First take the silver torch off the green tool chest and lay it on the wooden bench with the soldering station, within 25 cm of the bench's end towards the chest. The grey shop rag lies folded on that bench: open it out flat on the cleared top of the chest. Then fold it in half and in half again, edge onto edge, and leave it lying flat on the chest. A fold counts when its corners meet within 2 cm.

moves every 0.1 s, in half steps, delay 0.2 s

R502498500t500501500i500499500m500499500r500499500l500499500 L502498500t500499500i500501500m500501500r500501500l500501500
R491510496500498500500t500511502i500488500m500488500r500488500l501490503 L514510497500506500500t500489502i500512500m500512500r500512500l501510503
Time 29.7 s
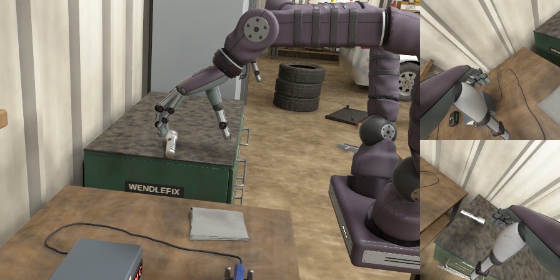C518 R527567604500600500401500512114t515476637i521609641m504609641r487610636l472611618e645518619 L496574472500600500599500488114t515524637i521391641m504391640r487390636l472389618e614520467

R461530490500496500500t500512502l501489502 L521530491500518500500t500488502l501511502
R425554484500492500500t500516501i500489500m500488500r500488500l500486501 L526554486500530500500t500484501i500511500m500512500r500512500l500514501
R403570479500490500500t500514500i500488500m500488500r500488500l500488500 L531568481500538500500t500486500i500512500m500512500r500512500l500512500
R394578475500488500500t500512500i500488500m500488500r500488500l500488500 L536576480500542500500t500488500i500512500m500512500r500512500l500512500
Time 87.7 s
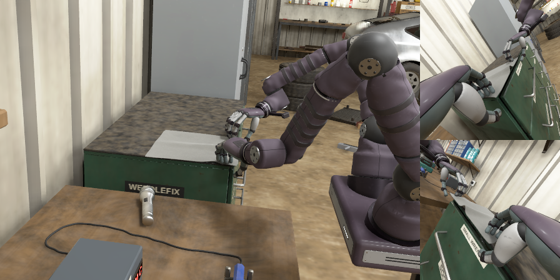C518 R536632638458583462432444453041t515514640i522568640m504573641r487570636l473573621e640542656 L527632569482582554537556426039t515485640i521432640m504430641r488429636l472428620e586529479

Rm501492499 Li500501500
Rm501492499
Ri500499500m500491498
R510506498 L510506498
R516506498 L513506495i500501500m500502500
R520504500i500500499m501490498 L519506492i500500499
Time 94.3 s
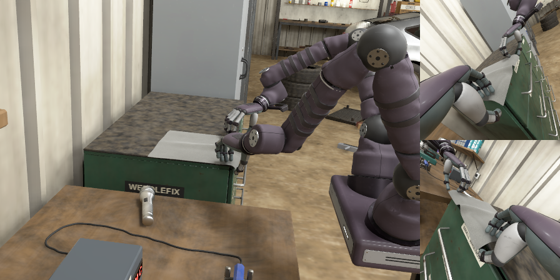C518 R536630639464587466429451450040t515514640i521569640m504569640r487570636l473573621e640540654 L527630569484587547539549422040t515485640i521430640m504431640r488429636l472428620e588526482

R503506497 L502508498506500501500
hold
Rm500499501
hold
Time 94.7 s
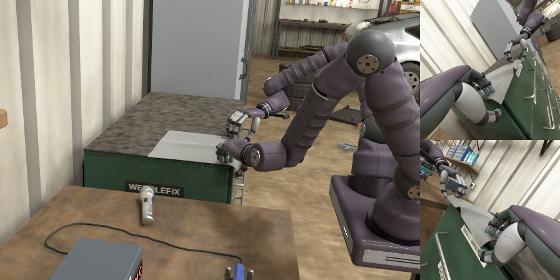C518 R537632639458581460433442453040t515514640i521569640m504570640r487570636l473573621e642545658 L527632569482581555537558427040t515485640i521430640m504430640r488429636l472428620e585528482

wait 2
Rt500505500i500495500m500495500r500495500l500495500 L502502500t500495500i500504500m500504500r500505500l500505500
R499500496 L502500500
R499500494t500505500i500495500m500499500r500495500l500495500 L500500502t500495500i500504500r500505500l500505500
R499500494t500504500i500495500m500501500r500494500l500494500 L500500502t500496500i500504500m500499500r500505500l500505500
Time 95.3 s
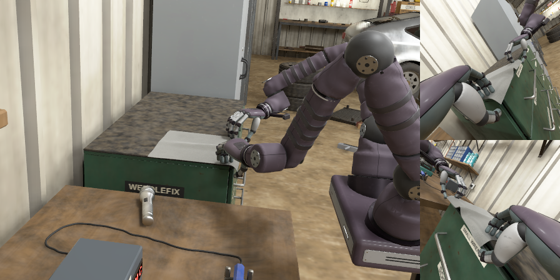C518 R537632639457581460433442453039t515515640i521568641m504570640r487569636l473572621e642545658 L527632569482581556537558427038t515484640i521431640m504430640r488431636l472429620e585529482

R499500496t500504500i500495500 L500500502t500496500i500504500r500505500
R499498496t500504500i499495500r500494500l500494500 L500498502t500496500i500504500r500505500l500504500
R499500496t500504500i500494500r500494499l500494500 Lt500496500i500505500r500505500l500504500
R499500496t500504500i499500500r500494499l500494500 L500500502t500496500i500505500r500506500l500504500
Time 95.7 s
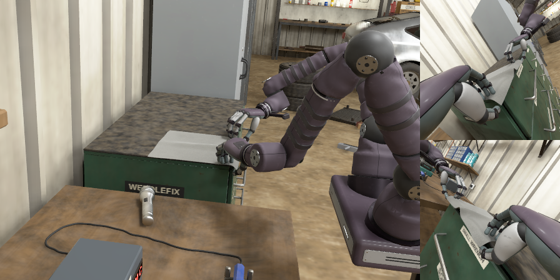C518 R536631638457581460433442453030t515521640i521563641m504569640r487563637l473564621e641545658 L527631570482581556537558427030t515478640i521436640m504431640r488437636l472436620e585528483

R499500496t500504500i500501500r500493499l500494500 L500500502t500496500i500505500r500506499l500504500
Rt500504500l500494500 L500500502t500496500i500506500r500507499l500504500
R499500496t500504500r501499499l500494500 Lt500496500i500506500r500506499l500504500
Rt500504500l500494500 L502502500t500496500i500507499r500506499l500504500
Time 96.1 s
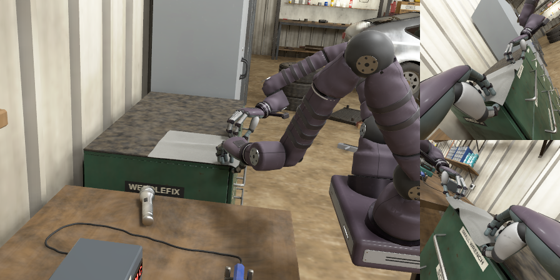C518 R536631638458581459434442453024t515526640i521561641m504570641r487559637l473556621e641545658 L526631571482581556537558427023t515473640i521440641m504430640r487441637l472441620e585528483

R499500496t500504500l500494500 L502502502t500496500i500502499r500507499l500504500
R499496496t500504500l500494500 L502502502t500496500l500504500
R501494496t499501500r500501500 L504500499t500496500r501501499l500504500
R503492495t500507498i500495499m500497500r499500500l500515499 L506500499t500496500l500504500
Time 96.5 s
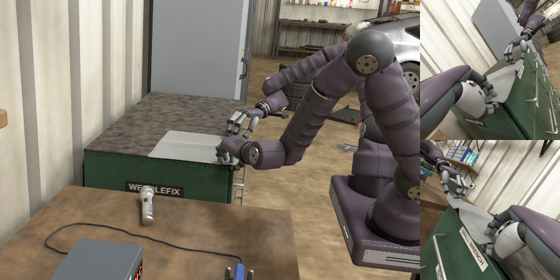C518 R535631638458581460433442453020t516531640i521562641m504570641r488559635l473548621e641544658 L526630571482581556537558428017t515468640i521443641m504430640r487446636l472446620e585528483

R505492495t501512496i499492498m500496499 L508496498t500496500l500504500
R507490496t501510497i499494498 L508494498t500496500l500505500
R507490496t500508498i500496499r501499500l500503500 L508492498t500500499r500496500l500499501
R505490497t500508498i500497499m500498500 L508490498t501494498i499504499m500502500l500487500
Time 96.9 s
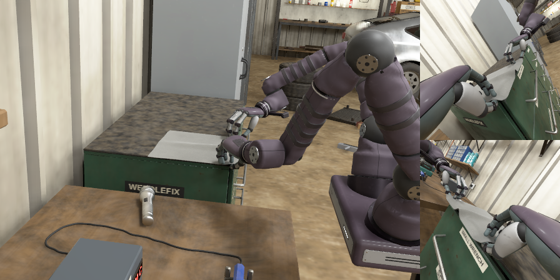C518 R536630637458581460433442453009t516536638i521556640m504566640r487559635l473560620e641543657 L526630571482581555537558427012t515463640i521443641m504430640r488446636l472452620e586528483

R505492497t500505498 L508490498
R505492497t499503499l500499500 L506492499r499500500
L503494497i500503499
Rl500499500 Lt500495499i500504499m500501500r500501500
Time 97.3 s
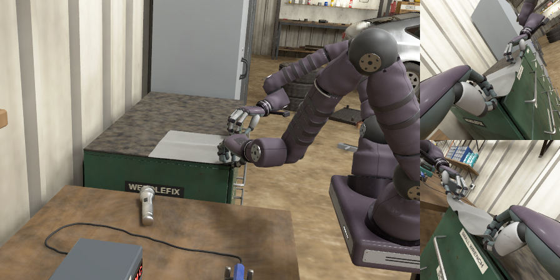C518 R536629637458581460433442453004t516540638i521555639m504564640r488558635l473561620e642542656 L527629571482581555537558427007t515460639i521445640m504432640r488442636l472442621e587527482

Lt500494498i500505498l500501500
R504498499 Lt501493498m500502500r501501500
Lt501492497i499506498
Li499507498
R502498498 Lt501491497r500501500
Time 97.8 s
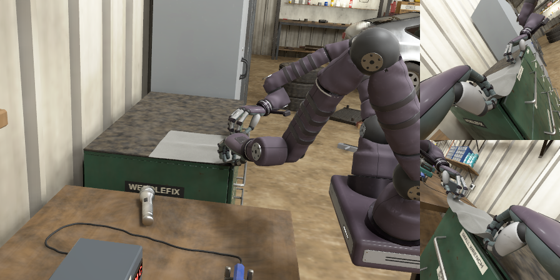C518 R537629637458581460433442453004t515541637i521555639m504564640r488558635l473560620e642542656 L528628571482581555537557427005t516459639i521445640m504434640r488443636l472441620e588527482

Lm500501499
Lt501490496i500508497
Lr500501499
hold
Lt501489496
Lm500501500
Li499509497
Lt501488495
Ll500501500
R503496497 L503498497t501487495i499510496
R517490492503502497500 L512494497494500499500
R536482486508502490500 L523490495487498497500t501487495m500501500
R562478474516502482500 L541484493478498493500t501486495
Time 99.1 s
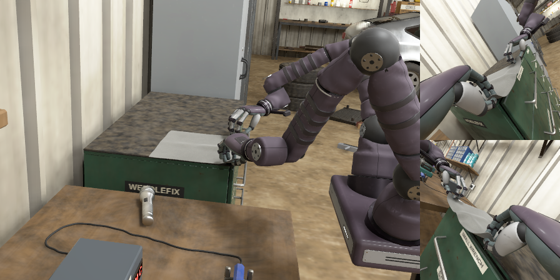C518 R537629637458581460433442453004t515541637i521555639m504564640r488558635l473560620e642542656 L528628571482581555537557427003t515458638i522445641m504436639r488445635l472441620e588527482

R580476466521502477500t501503499m500499500 L555480490471498490500
R571468468521502477500t501505499i500496499 L563480488464496487500i498511496
R539452475518502482500t501507498i500495499m500498500r500499500 L567484487462496486500t502485494i498512496m500501500r500501500
R491436488513500485500t501510497i500493498m500498499l500499500 L567486489460494486500i498513495
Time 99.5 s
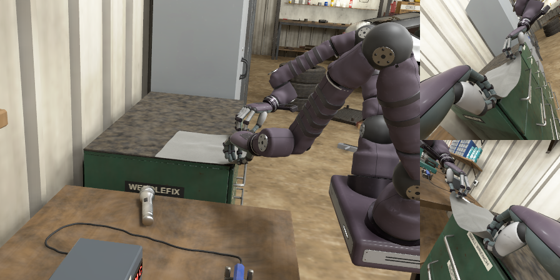C518 R545626634464587467428452450004t515541637i521555639m504564640r488558635l473560620e643531643 L533627570485587546540548422001t515457638i522445641m504437639r488444635l472442620e595523481

R452426498510500488500t502512495i499492497m500497499r500499500 L561484490462494486500t503485494
R423426505510500488500t502511496r500499500l500498500 L532462497467492489500m500501500l500501500
R409434506513500487500t501504499i499495499m500500501 L490438502474486492500r500502500
R411452506515508484500t501501500i500496499m500502501 L449424509480482494500i499514495
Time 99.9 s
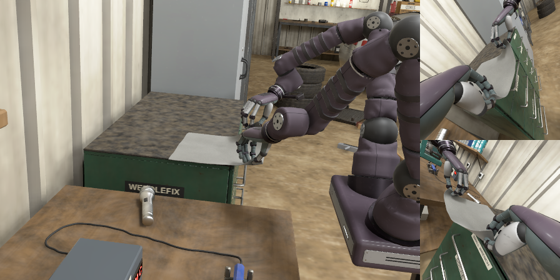C518 R546616632474593476423465447000t515543637i521555640m504561639r488557635l473559620e641521627 L545625567492597522546524414000t514456638i521444641m504438639r488445635l472442620e609518479

R421470503515518486500t502503499i500494498m500501500 L425426511485478495500t504485494
R437488502513530487500t502507498i499492498m500499500l500499500 L410434512488478494500r500502499
R447500500512536489500t502509497i499491497m500498499r500499500 L402444510488478494500
R455506500510536490500t502511496i499491496m500497499 L400466512491478496500t503484493
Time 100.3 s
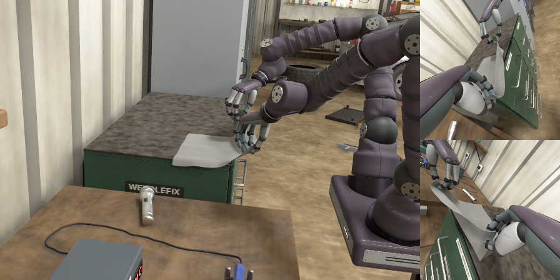C518 R532608634482597484417476449001t514543637i521555640m504562639r488556635l473557620e639524632 L537613568494599510556512418000t514456638i521445641m504438639r488446636l472443620e609518481

R459508499510536492500t503513494i499489495m500497499l500499500 L402490512493476495500
R465508500508532492500t503514494r500499500 L414508511495474497500
R471506498509526494500 L426512508496476499500m500501499
R483504498505518497500r500499500 L452510505498484500500
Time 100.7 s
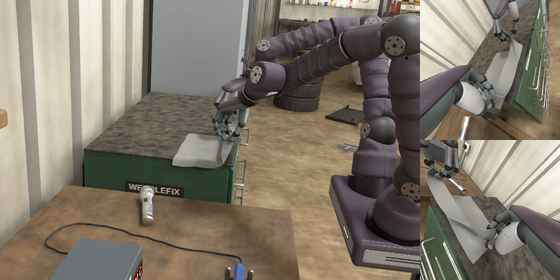C518 R524609635486599492408484464000t514544637i521554640m504559638r488555635l473556620e637524632 L523608569496600504565506424000t514456638i521445641m504438639r488447635l472443620e602519487

R493500497r500499500 L476504501
Rt502511496i499490496
Rt502505499i499493498m500501501
Rt501502499i499495498m500502501 L502498498500500500500
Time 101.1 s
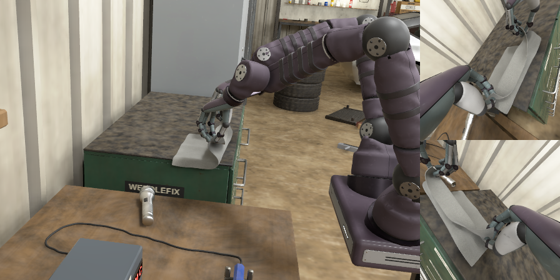C518 R520610635488599497404488475000t515544637i521554640m504558638r488554635l473556620e635524631 L512610571497600502573504432000t514456638i521445641m504438639r488447635l472443620e597521494

Ri499494498
Rt502503499
hold
hold
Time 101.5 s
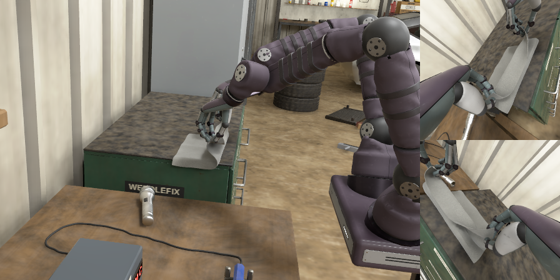C518 R520610635488599497404488475000t514543637i521555641m504560639r488554635l473556620e635524631 L512610571497600502573504432000t514456638i521445641m504438639r488447635l472443620e597521494

hold
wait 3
R491504498502506491500 L490504500494496493500
R481508498502512481500 L478510503491490486500
R467514499502520471500 L464516506485486481500
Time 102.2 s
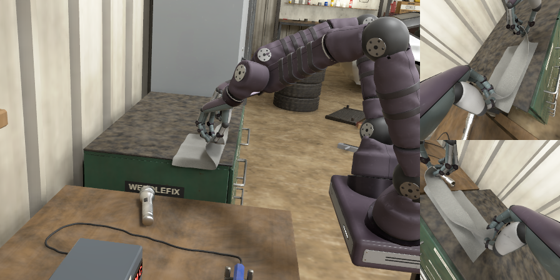C518 R520610635488599497404488475000t514543638i521555641m504560639r488554635l473556620e634524631 L512610571497600502573503432000t514456638i521445641m504438639r488447635l472443620e596521494

R463516500503524467500 L459520507485484477500
R461516500505526466500 L457518508482484475500
R461516500505526466500t502506498i499492497m500499500 L457518508482484475500
R461518500505526466500t502504499i500494498 L456518506482484475500
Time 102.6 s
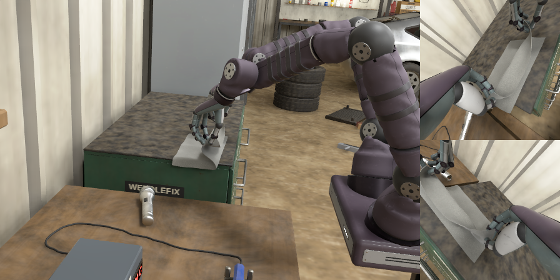C518 R516613635502600498401502484000t514543638i521555641m504560639r488554635l473556620e628527634 L508613571507600495577492437000t514456638i521444641m504438639r488447635l472443620e589525499

R462518502505524466500 L456522506483484477500
R460522503506522470500 L450526505485486481500
R455526502505518474500e414556509 L446532506489490486500
R451530503504512483500 L446532504
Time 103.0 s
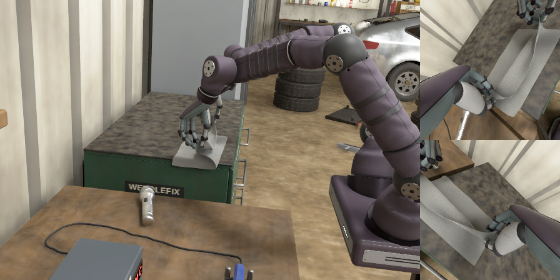C518 R511616636522597498403522499000t514543638i522554641m504559639r488554635l473556620e614533637 L501616573523596486580474446000t514456638i521444641m504438639r488447635l472443620e579534508

R451532503502506491500 L451530503497498497500
R458528503 L459524501
R467524501 L469518501
R480514500i499494498 L484510500
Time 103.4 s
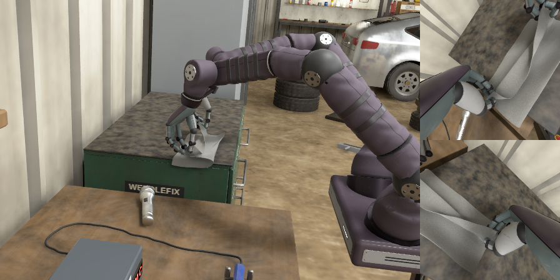C518 R503621637534594497406534508000t514543638i522554641m504559640r488554635l473556620e601542638 L492621574530594483580466451000t513456638i521444641m504438639r488447635l472443620e570544515

Rl500499500
hold
R502498498
hold
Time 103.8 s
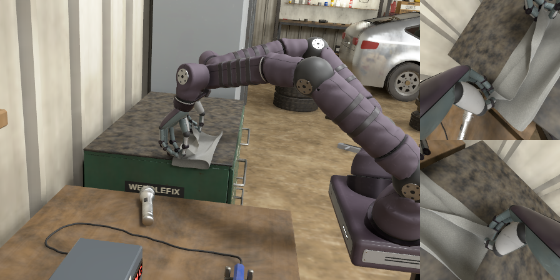C518 R498624637534594497406534508000t513543638i522554641m504559640r488554635l473555620e596546638 L487624574530594483580465452000t513456638i521444641m504438639r488447635l472443620e567548517

hold
hold
L502498498
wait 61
R509488496500504498500 L509488496500488500500
R516478497500506498500 L515476495500476498500
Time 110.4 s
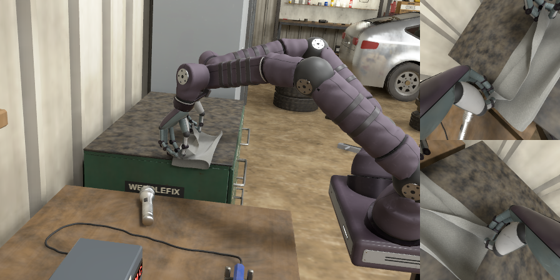C518 R498624637534594497406534508000t513543638i522554641m504559640r488554635l473555620e596546638 L487624574530594483580466452000t513456638i521445641m504437639r488447635l472443620e567548517

R521468495499508496500 L523464495498466498500
R526464496499510496500 L529458493497460497500
R528462496499510496500 L531458493497458497500
R530462495499512496500 L531458491499456496500
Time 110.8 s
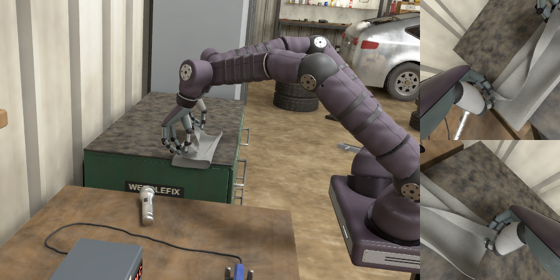C518 R500621637535593496407535511000t513543638i522554641m504559640r488554635l473555620e597544638 L490620574533594486586465463000t513456638i521445641m504437639r488447635l472443620e569546518

R530464495501512496500 L533462491499456496500
R532466495501512496500 L535464490499456496500
R534468495499510494500 L535468492499456496500
R534468495499510496500 L535468492499458496500
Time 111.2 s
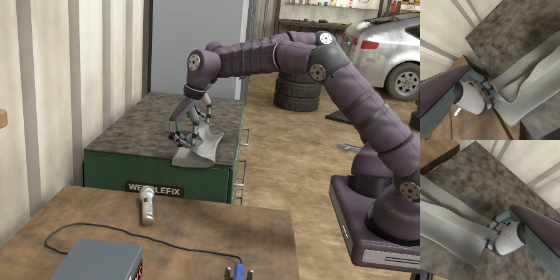C518 R505615636537593493409538517000t513543638i522554641m504559640r488554635l473555620e601540637 L495614573537593495592462487000t513456638i521445641m504437639r488447635l472443620e574540518

R530472495499508496500 L529472493499464496500
R523478495499508496500 L525476494499470496500
R516486497 L517484494500480498500
hold
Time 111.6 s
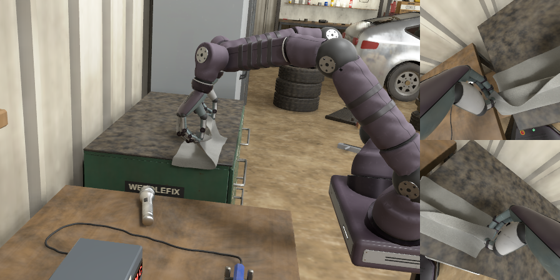C518 R510610636539592490411540522000t513543638i522553641m504559640r488554635l473555620e605537635 L501609573539592504591460509000t513455638i521445641m504437639r488447635l472443620e579536519

Lt504485494
hold
hold
hold
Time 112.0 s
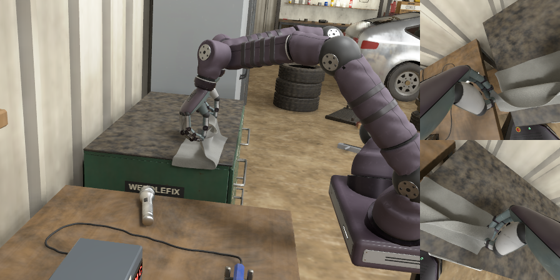C518 R512609635540591489412541524000t513543638i522553641m504559640r488554635l473555620e606536635 L502607573540592506590460515000t512454637i521445642m504438638r488447635l472443620e581535519

Lm500501500l500501500
hold
hold
Li498515494
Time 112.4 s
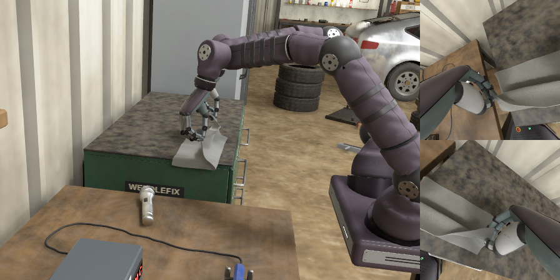C518 R512609635540591489412541523000t513543638i522553641m504559640r488554635l473555620e606536635 L502607573540592506590460515000t512452637i521444642m504439638r488447635l472443620e581535519

hold
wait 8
R500500502492506502500 L499500496508496500500
R499502504484512503500 L497504495518492500500
R498506511474518504500 L494508493529488500500
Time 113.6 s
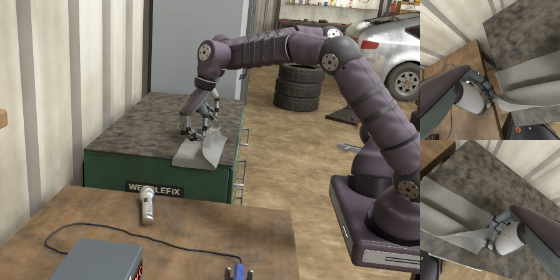C518 R512609635540591489412541523000t513543638i522553641m504559640r488554635l473555620e606536635 L502607573540592506590460515000t511452637i521444642m504439638r488447635l472444620e581535519

R497508513468520505500 L492508494533484501500
R497510515464522506500 L492510494535484500500
R497510515464522506500e504524534 L492510494537482500500
R497510513466522505500 L495512495535484500500
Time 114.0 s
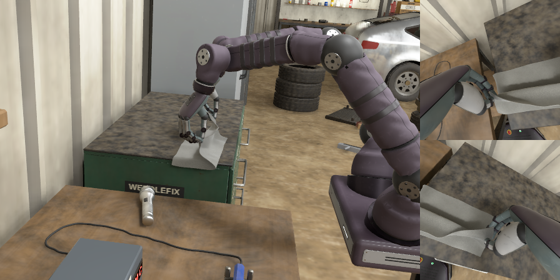C518 R511610636536590475413542526000t513543638i522553641m504559639r488554635l473555620e607537637 L501609573539590520589458514000t511452637i521445642m504439638r488447635l472444620e581533514

R499510513468520503500 L494510493533484501500
R498508511472518504500 L495510495529486500500
R498506509476516503500 L497508495525488501500
R499504504484510503500
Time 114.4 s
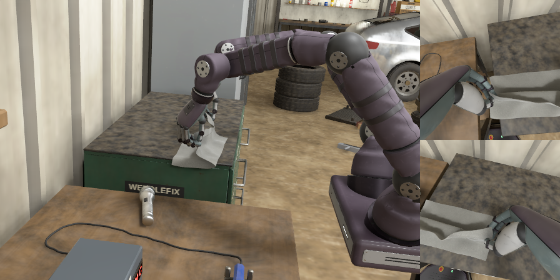C518 R510612638529583453415545528000t513543638i522553641m504559639r488554635l473555620e608541643 L499611574536583542588455514000t511452637i521445642m504439638r488447635l472444620e582531507

L501500496508496500500
hold
hold
hold
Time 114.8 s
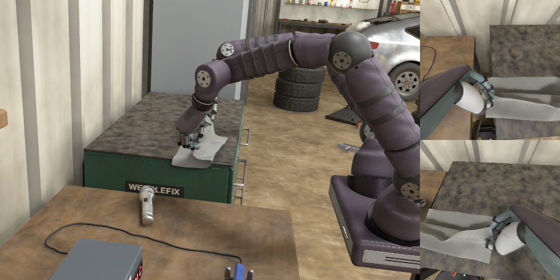C518 R509613639524578442416547528000t513543638i522553641m504559639r488554635l473555620e608543645 L499612574534578552587453514000t511452637i521445642m504439638r488447635l472444620e582531503

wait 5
R491512498504498501500 L492516500497504503500
R479528499507496505500 L480534502495508505500
R469542499510494508500 L470550505492512508500
R465544500510492510500 L466554505492512508500
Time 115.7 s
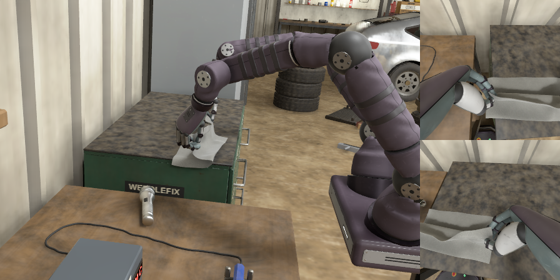C518 R509613639524578443416546529000t513543638i522553641m504559639r488554635l473555620e608543645 L498612574534578552587453514000t511452637i521445642m504439638r488447635l472444620e581531503

R469540499510492510500 L470548505492512508500
R473532500510494510500 L474540504494510508500
R483520498 L484526502
hold
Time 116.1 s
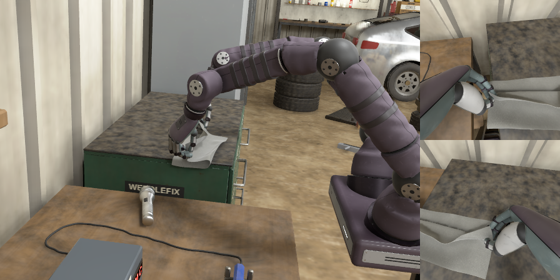C518 R502622640522583449413540527000t512543638i522553641m504559639r488554635l473555620e603547646 L492622575534583545590458509000t511452637i521445642m504439638r488447635l472444620e575537508

L499502496
R502498498
hold
Ri499495498
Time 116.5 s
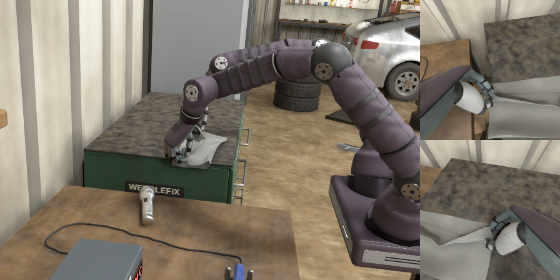C518 R500624640521585451412538527000t512543638i522553641m504559639r488554635l473555620e602547646 L490625575534583544591459508000t511452637i521445642m504439638r488447635l472444620e574538509

hold
hold
hold
hold
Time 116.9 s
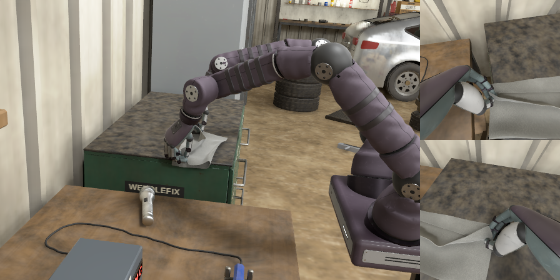C518 R500624640521585451412538527000t512543638i521553641m504559639r488554635l473555620e602547646 L490625575533583544591459508000t511452637i521445642m504439638r488447635l472444620e574538509

hold
hold
hold
hold
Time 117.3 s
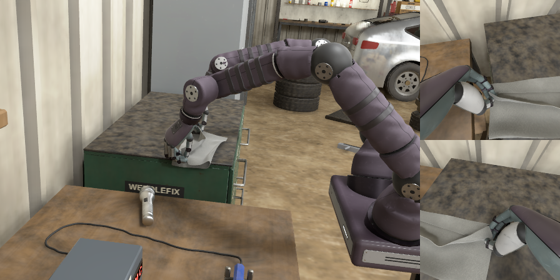C518 R500624640521585451412538527000t512543638i521553641m504559639r488554635l473555620e602547646 L490625575533583544591459508000t511452637i521445642m504439638r488447635l472444620e574538509

hold
hold
hold
hold
hold
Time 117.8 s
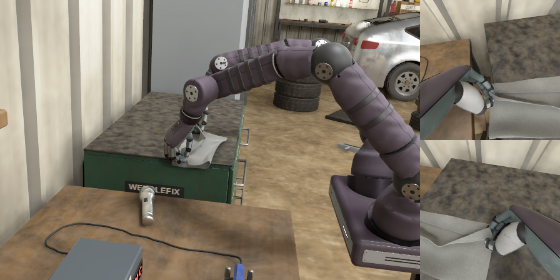C518 R500624640521585451412538527000t512543638i521553641m504559639r488554635l473555620e602547646 L490625575533583544591459508000t511452637i521445642m504439638r488447635l472444620e574538509

hold
hold
hold
hold
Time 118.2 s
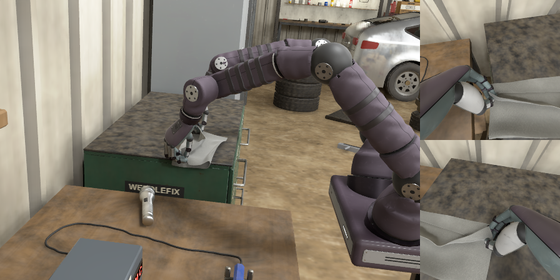C518 R500624640521585451412538527000t512543638i521553641m504559639r488554635l473555620e602547646 L490625575533583544591459508000t511452637i521445642m504439638r488447635l472444620e574538509

hold
hold
hold
hold
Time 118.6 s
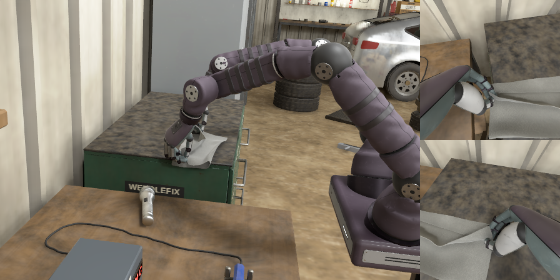C518 R500624640521585451412538527000t512543638i521553641m504559639r488554635l473555620e602547646 L490625575533583544591459508000t511452637i521445642m504439638r488447635l472444620e574538509

hold
hold
hold
hold
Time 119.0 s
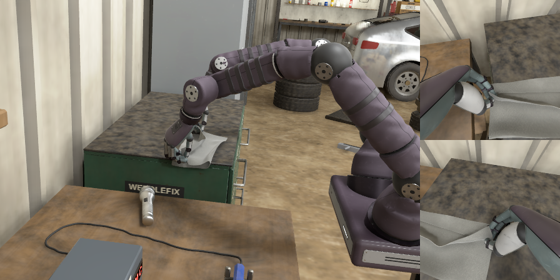C518 R500624640521585451412538527000t512543638i521553641m504559639r488554635l473555620e602547646 L490625575533583544591459508000t511452637i521445642m504439638r488447635l472444620e574538509

hold
hold
hold
hold
